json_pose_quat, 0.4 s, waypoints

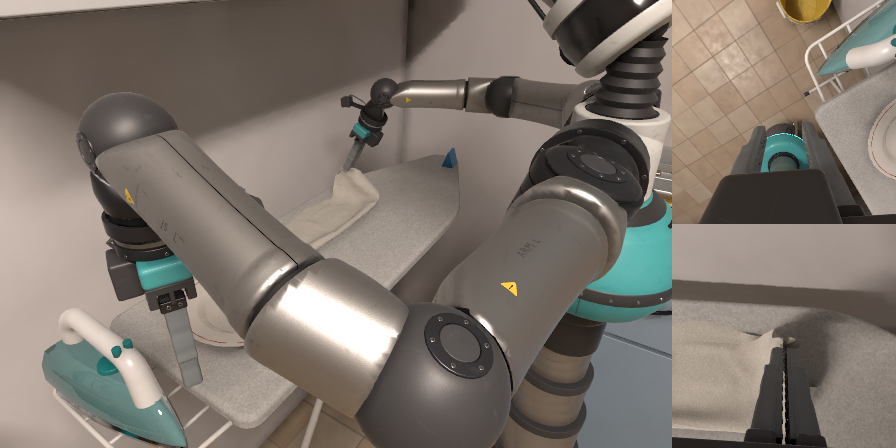R 609 -283 975, 46 0 -89, -3 -100 -2, 2. L 292 472 1098, 1 0 -100, 90 -45 0, 36. Camera -26 641 1435, 52 -70 -50, -81 -58 -3
{"right": {"position": [0.609, -0.283, 0.975], "rotation": [0.006, -0.972, 0.015, -0.236], "gripper": 0.002}, "left": {"position": [0.292, 0.472, 1.098], "rotation": [0.000, -0.850, -0.527, -0.003], "gripper": 0.036}}

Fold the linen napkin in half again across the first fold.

{"right": {"position": [0.610, -0.215, 1.030], "rotation": [-0.006, -0.970, 0.012, -0.244], "gripper": 0.000}}
